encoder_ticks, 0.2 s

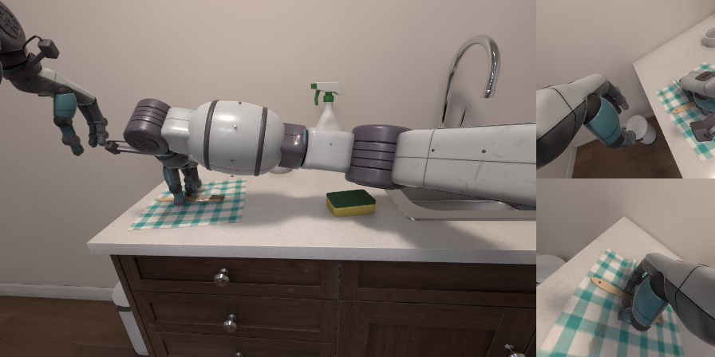R joints 108 20 -69 76 34 -104 88, 928 -87 911, 0 -1 -100, 71 -71 0, 2, tips 24 40 133, 27 71 136, 9 54 83. L joints 122 15 -57 44 73 -76 -14, 1029 84 1092, 1 0 -100, -78 62 0, 52, tips 22 -22 153, 30 -94 155, 6 -95 154. Torso joints 351. Camera 306 100 1210, 74 -55 -38, -62 -78 -7
3279,2271,1268,2913,2437,864,3049,2,24,40,133,27,71,136,9,54,83,3433,2224,1404,2554,2881,1188,1887,52,22,-22,153,30,-94,155,6,-95,154,351

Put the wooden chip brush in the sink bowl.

3283,2270,1271,2914,2438,859,3047,0,25,46,131,28,66,133,9,54,79,3433,2224,1404,2555,2881,1188,1888,53,22,-21,153,30,-94,155,6,-94,154,351
